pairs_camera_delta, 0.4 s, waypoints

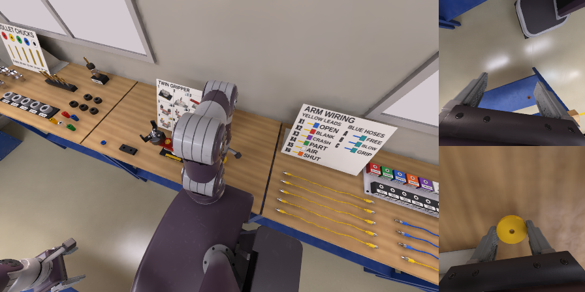R 14 68 889, 0 48 88, -35 82 -45, 54. L -497 408 549, 0 49 87, 60 70 -39, 89. Base. Head -69 61. Camera 861, 0 -49 -87

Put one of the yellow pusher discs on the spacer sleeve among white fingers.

R: position x=-41 y=-55 z=-82 rotation rx=-0.5 ry=-3.4 rz=-6.5 grip=-10 | L: position x=+0 y=+0 z=+0 | base forward=+0 left=+0 turn_left=+0.0
